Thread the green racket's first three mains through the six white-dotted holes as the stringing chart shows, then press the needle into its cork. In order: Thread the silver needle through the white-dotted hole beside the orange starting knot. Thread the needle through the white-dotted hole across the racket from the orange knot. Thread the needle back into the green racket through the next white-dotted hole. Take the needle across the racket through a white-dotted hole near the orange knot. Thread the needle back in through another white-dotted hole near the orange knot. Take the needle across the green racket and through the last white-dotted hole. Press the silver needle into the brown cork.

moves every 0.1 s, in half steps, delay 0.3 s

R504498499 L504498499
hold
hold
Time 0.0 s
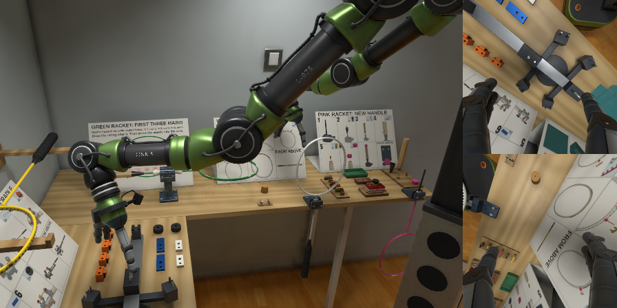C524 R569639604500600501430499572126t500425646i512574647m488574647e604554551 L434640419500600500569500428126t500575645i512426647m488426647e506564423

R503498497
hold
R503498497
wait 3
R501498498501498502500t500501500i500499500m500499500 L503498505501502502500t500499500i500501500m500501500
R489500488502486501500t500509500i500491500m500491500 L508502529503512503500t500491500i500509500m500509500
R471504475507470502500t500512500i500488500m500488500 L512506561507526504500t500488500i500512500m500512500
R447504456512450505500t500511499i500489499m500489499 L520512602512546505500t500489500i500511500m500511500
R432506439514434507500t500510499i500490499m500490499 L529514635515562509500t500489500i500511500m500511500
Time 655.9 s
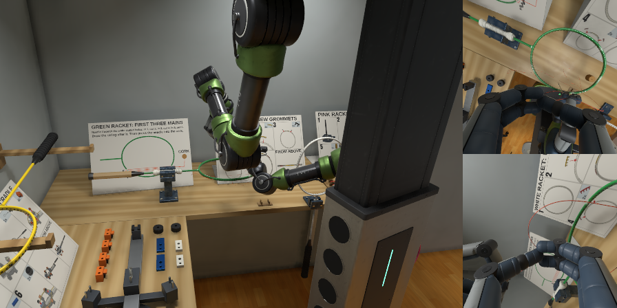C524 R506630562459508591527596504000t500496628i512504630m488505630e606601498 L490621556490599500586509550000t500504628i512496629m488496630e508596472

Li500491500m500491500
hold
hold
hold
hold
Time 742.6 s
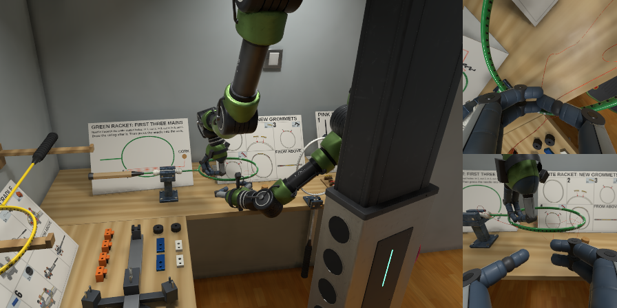C524 R505658530482524595597490521029t500477630i512522631m488522631e591581492 L484662561479597515578526443000t500504629i512496631m488496631e506574483

Lt500497498
hold
hold
hold
hold
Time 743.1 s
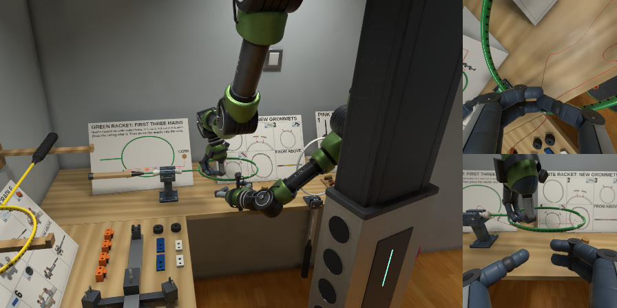C524 R505658531482524595597490521029t500477630i512522631m488522631e591581492 L483662560479597515578526443000t500504629i512496631m488496631e506574483

hold
hold
L501498498
hold
hold
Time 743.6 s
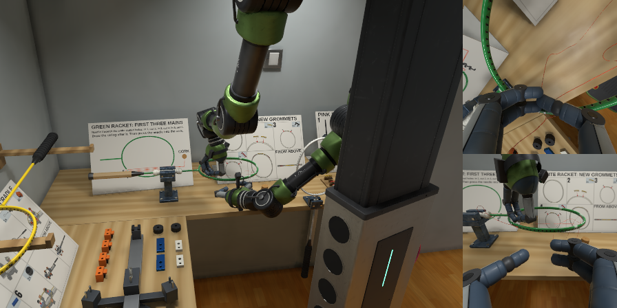C524 R505658530482524595597490521029t500477630i512522631m488522631e591581492 L483662560479597515578526443000t500504629i512496631m488496631e506574483

hold
hold
hold
hold
hold
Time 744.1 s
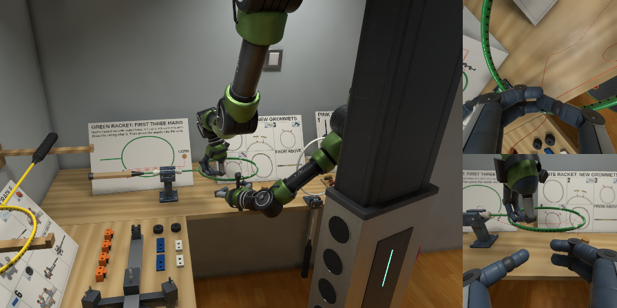C524 R505658530482524595597490521029t500477630i512522631m488522631e591581492 L483662560479597515578526443000t500504629i512496631m488496631e506574483

hold
hold
hold
hold
hold
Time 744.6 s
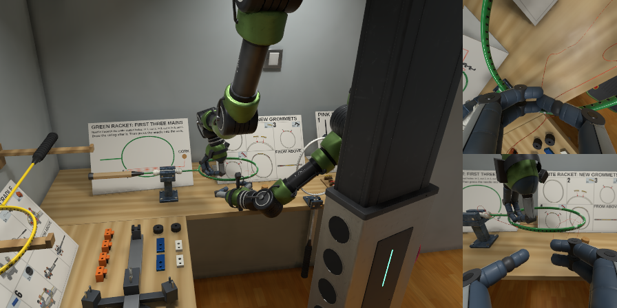C524 R505658530482524595597490521029t500477630i512522631m488522631e591581492 L483662560479597515578526443000t500504629i512496631m488496631e506574483

hold
hold
hold
hold
hold
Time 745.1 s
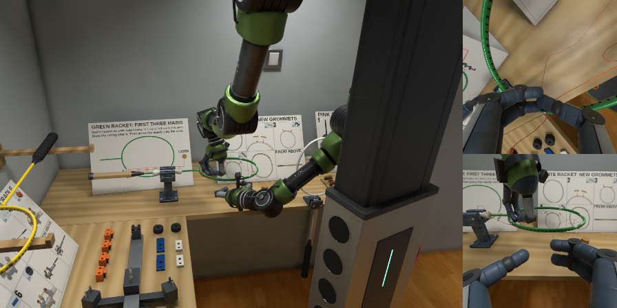C524 R505658530482524595597490521029t500477630i512522631m488522631e591581492 L483662560479597515578526443000t500504629i512496631m488496631e506574483

hold
hold
Lt500498499i500502499
Lt500502500i500499499m500499499
Lt500506500i500495499m500495499
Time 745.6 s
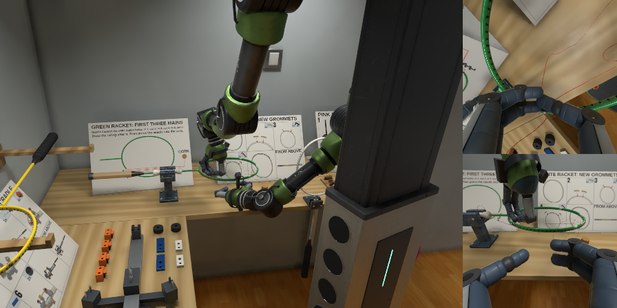C524 R505658530482524595597490521029t500477630i512522631m488522631e591581492 L483662560479597515578526443000t500504629i512496631m488496631e506574483

Lt500507501i500494500m500493500
Li500494501m500493500
hold
Lt500501500m500499500
hold
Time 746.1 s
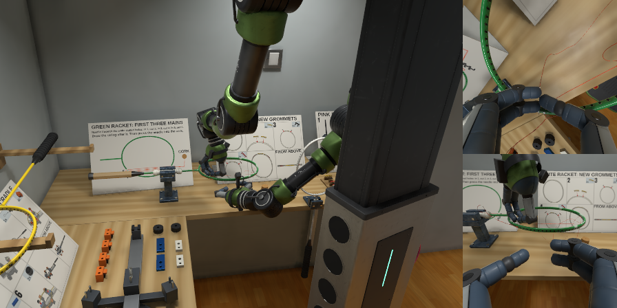C524 R505658530482524595597490521029t500477630i512522631m488522631e591581492 L483662560479597515578526443000t500509629i512492630m488493630e506574483

Li500501500
hold
hold
hold
hold
Li500499500
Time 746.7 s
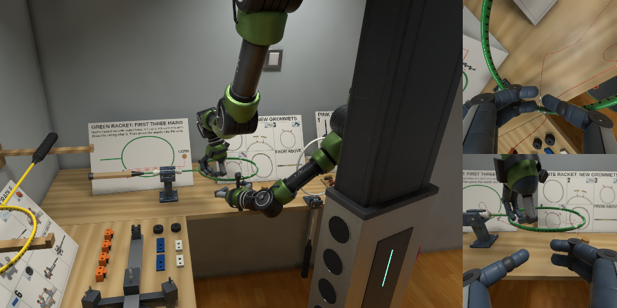C524 R505658530482524595597490521029t500477630i512522631m488522631e591581492 L483662560479597515578526443005t500511630i512490631m488489631e506574483

hold
hold
hold
hold
hold
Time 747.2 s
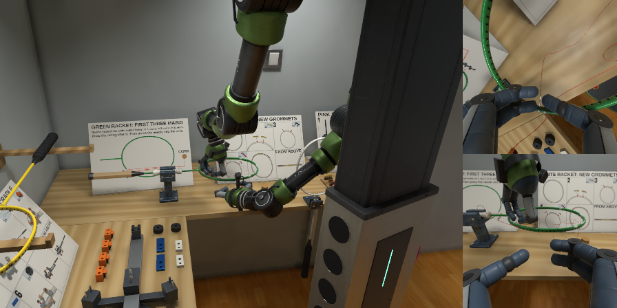C524 R505658530482524595597490521029t500477630i512522631m488522631e591581492 L483662560479597515578526443005t500511630i512489631m488489631e506574483

hold
hold
hold
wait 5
L502492499
L502488499
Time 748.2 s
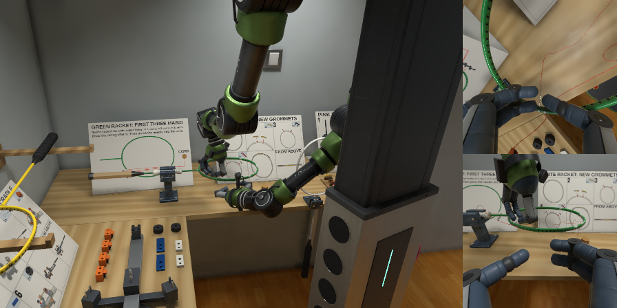C524 R505658530482524595597490521029t500477630i512522631m488522631e591581492 L483662560479597515578526443005t500511630i512489631m488489631e506574483

L502482499
L503482497
L509482502498500499500
L512486507497498497500
L518492514497498495500
L521498515494498493500
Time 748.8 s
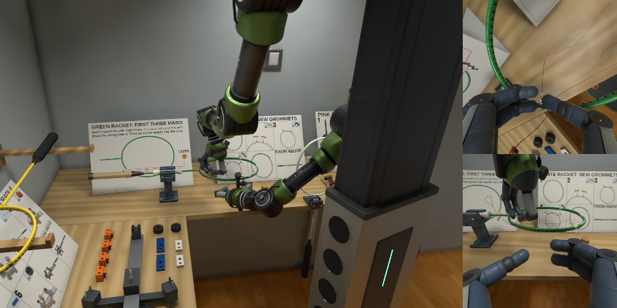C524 R505658530482524595597490521029t500477630i512522631m488522631e591581492 L483660560479597515578526443005t500511630i512489631m488489631e506575482

L523502519494500493500
L525504516494500493500
L525504518496500493500
L525504516496498491500
L523504519496498491500
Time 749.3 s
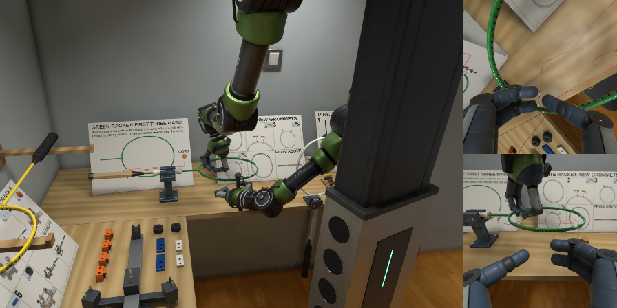C524 R505658530482524595597490521029t500477630i512522631m488522631e591581492 L486659563482598512579522443005t500511630i512489631m488489631e506573486

L523506517496498491500
L519504516496500493500
L516502512497500495500
hold
L507498502
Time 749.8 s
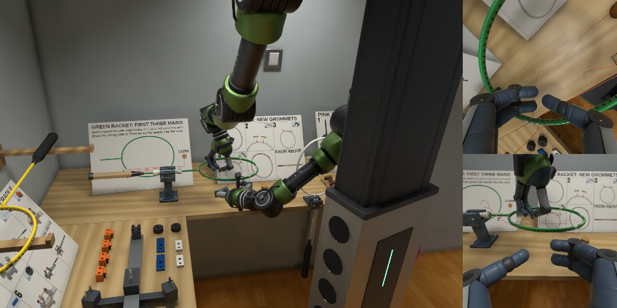C524 R505658530482524595597490521029t500477630i512522631m488522631e591581492 L491660566486599509581516443005t500512630i512489631m488489631e505568494

hold
hold
hold
hold
hold
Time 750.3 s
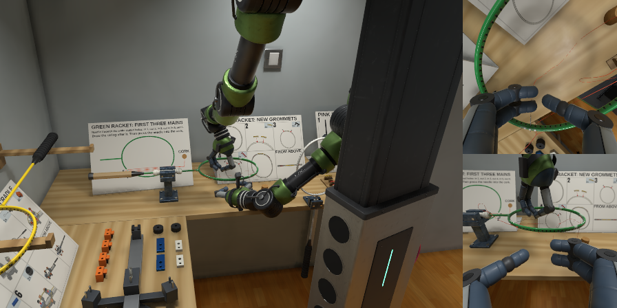C524 R505658531482524595597490521029t500477630i512522631m488522631e591581492 L493660568489599507581513443005t500511630i512489631m488489631e504566497

hold
hold
hold
hold
hold
